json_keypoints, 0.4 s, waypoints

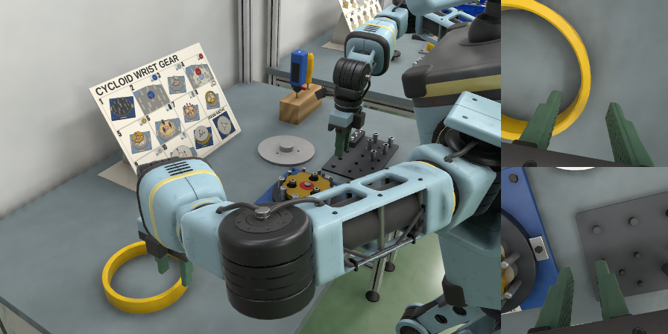R 368 -133 82, 0 1 -100, 0 -100 -1, 24. L 459 431 67, 0 0 -100, -100 0 0, 47. Base. Camera 12 855 688, 46 -70 -54, -84 -54 0
{"right": {"points": [367.9, -133.6, 201.9, 368.4, -110.9, 82.1, 368.4, -154.7, 81.8]}, "left": {"points": [458.0, 430.8, 186.7, 425.0, 430.7, 66.6, 492.1, 430.6, 66.9]}, "base": [0.0, 0.0, 0.000]}

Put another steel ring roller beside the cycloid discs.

{"right": {"points": [316.3, -240.4, 189.2, 316.4, -218.2, 69.3, 316.4, -262.0, 69.1]}, "left": {"points": [458.0, 430.8, 186.6, 424.9, 430.8, 66.5, 492.0, 430.7, 66.8]}, "base": [-0.2, 0.0, 0.000]}
